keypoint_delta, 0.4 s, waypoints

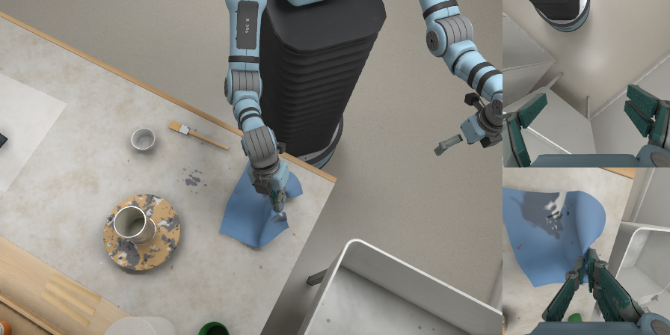R 63 1007 277, 21 94 -27, 89 -30 -33, 5. L 543 994 420, 0 100 0, 96 0 28, 120. Camera 1998, 0 94 34, 100 0 0

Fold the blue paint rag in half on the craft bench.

R477495506524493495515493498 L500500500500500500500500500
